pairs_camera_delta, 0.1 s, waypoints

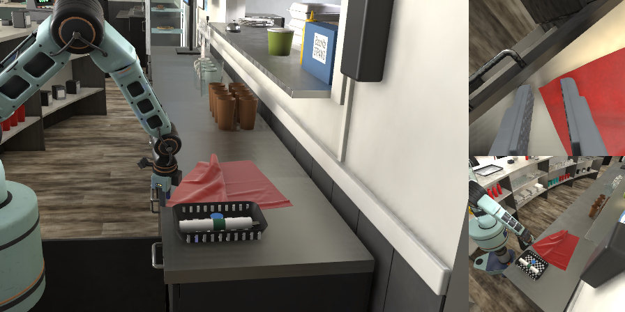R -201 137 1446, -9 79 60, 28 -56 78, 24. Camera 642, 4 -94 -34

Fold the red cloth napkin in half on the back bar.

position x=+3 y=-28 z=-11 rotation rx=-0.2 ry=+0.4 rz=+0.2 grip=+19
